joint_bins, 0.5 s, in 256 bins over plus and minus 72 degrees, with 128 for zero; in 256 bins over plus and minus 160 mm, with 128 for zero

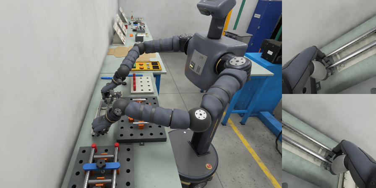R joints 79 29 -91 87 45 -67 85, 652 -95 894, 3 15 -99, 97 -24 -1, 3, tips 15 33 124, 16 58 126, 7 44 71, -10 40 63, -21 39 56. L joints 69 29 -69 66 62 -54 24, 711 142 895, -4 -15 -99, -97 25 0, 2, tips 15 -34 124, 16 -60 126, 7 -44 71, -10 -40 62, -21 -39 56. Torso joints 686. Base. Camera 698 717 1504, -25 -78 -57, -95 30 1

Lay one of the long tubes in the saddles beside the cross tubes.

139 134 133 154 135 107 137 0 128 128 128 128 128 128 128 128 124 128 129 124 127 129 126 134 145 131 161 130 110 143 0 128 128 128 128 127 128 128 128 124 128 127 126 127 127 126 128 128 128 128
